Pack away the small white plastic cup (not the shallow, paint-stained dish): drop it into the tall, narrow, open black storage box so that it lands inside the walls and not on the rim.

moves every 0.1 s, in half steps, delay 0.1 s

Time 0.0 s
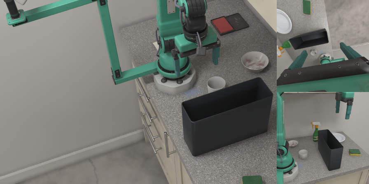C547 R517745497500600500405500468110

hold
R503510510
R508528523502496500500
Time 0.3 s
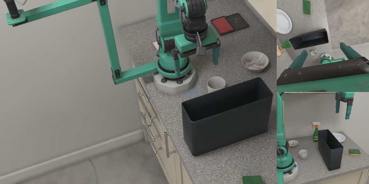C547 R517745498500600500405500468110

R518552542504494502500
R526572558508490501500
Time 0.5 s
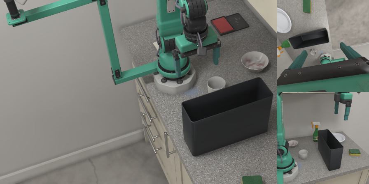C547 R518749501500600501406500467110

R529584572510488503500
R532590577510486503500
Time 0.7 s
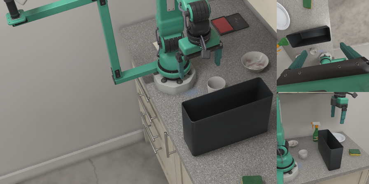C547 R521757507499600504407500464110

R532592579510484503500
R532594579510484503500
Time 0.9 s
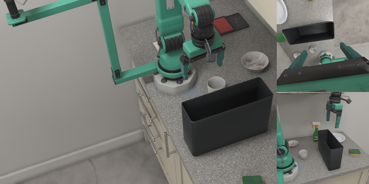C547 R523763512498600506408501460110

R530594580513482505500
R530592578513482505500
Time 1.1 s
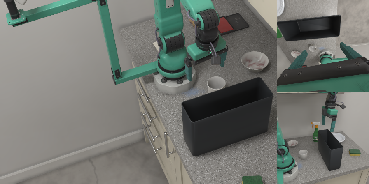C547 R527773521496599510411501455110

R528592578511482507500
R528592578511482507500
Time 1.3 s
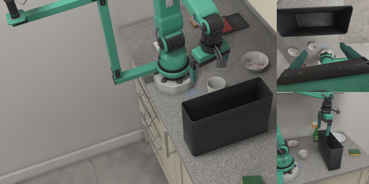C547 R529780526494599513413501451110

R526592578511482507500
R525592576511482509500
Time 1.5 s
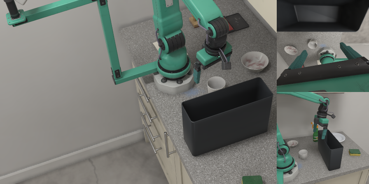C547 R532790535490598516417501445110

R525592574509484509500
R523594574507484511500
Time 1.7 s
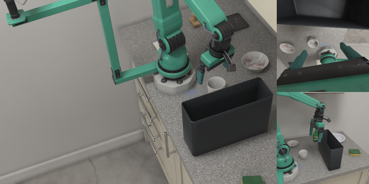C547 R535798542486597518420500441110

R523594572505484512500
R523594570503484512500
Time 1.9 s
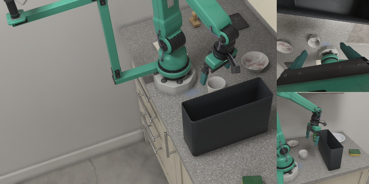C547 R537807549482596519423498437110

R520590566503484510500
R518586559501486510500
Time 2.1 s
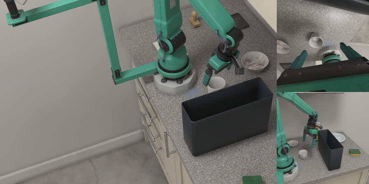C547 R539815556477596519426496433110

R510574545501490508500
R507558531501494506500
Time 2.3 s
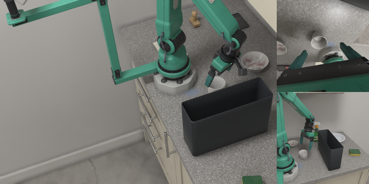C547 R541822561473595518429493430110

R502538518500496502500
hold
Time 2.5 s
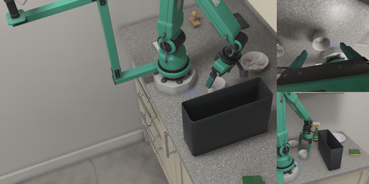C547 R541826563472594517430492429110

hold
R500500498500500500500
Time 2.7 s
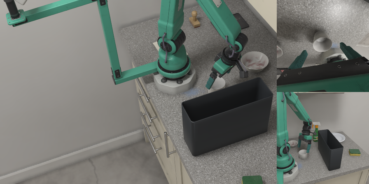C547 R541827564472594517430492429110

R500500498
hold
R498510500
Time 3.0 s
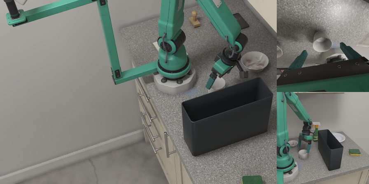C547 R541827563472594517430492429110

R492526503
R488542505
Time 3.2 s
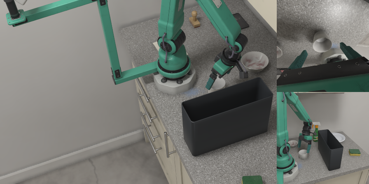C547 R541829564472594517430492429110

R487550507
R489548509
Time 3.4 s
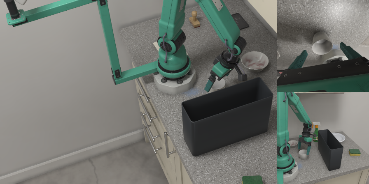C547 R539833564472594517430492429110

R491538507
R494524505
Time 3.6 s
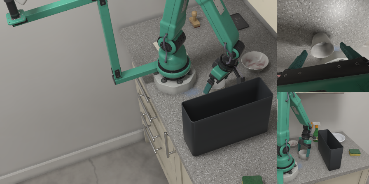C547 R539837565472594517430492429110

R496512502
hold
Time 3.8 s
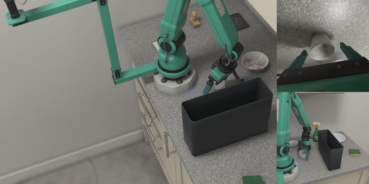C547 R538838565472594517430492429110

R500500500500500500460
R500500500500500500460
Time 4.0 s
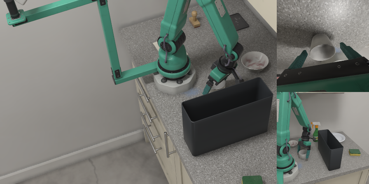C547 R538838565472594517430492429110

R500500500500500500460
R500500500500500500460
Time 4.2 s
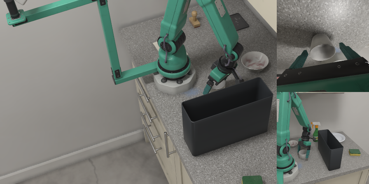C547 R538838565472594517430492429085

R500500500500500500480
hold
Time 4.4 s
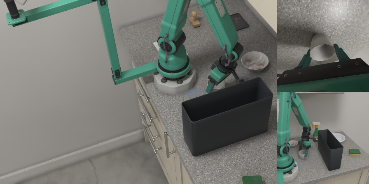C547 R538838565472594517430492429070

hold
R500500500500500500493
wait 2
R500480498
R500458496
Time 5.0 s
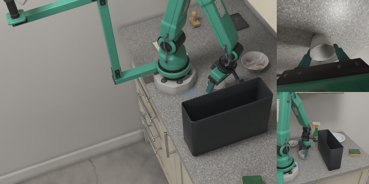C547 R538838565472594517430492429070

R501426490500504500500
R498404484500508500500
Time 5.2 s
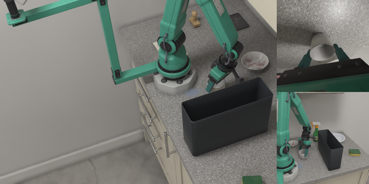C547 R538835565472594517430493429070

R498388476500514500500
R495382468502516502500
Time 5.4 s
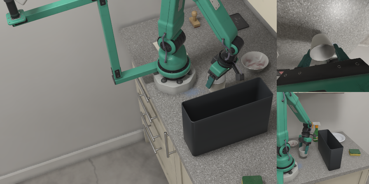C547 R538825563473595518428493431070

R494380458502520502500
R493382450502520500500
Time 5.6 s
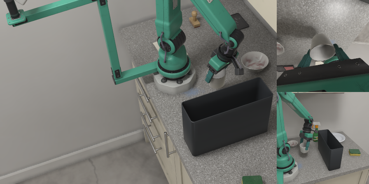C547 R537814560474595520425493435070

R494386442502522500500
R498392434502522500500
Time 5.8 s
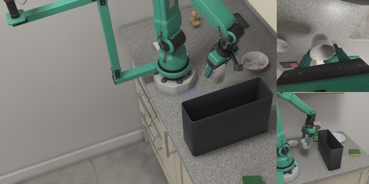C547 R537804555476595522420494440070

R503402423502524500500
R508412413500526500500
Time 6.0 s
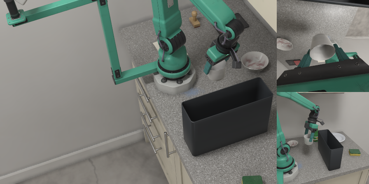C547 R536794549478594524416494445070

R515430400500526500500
R520448390498526500500
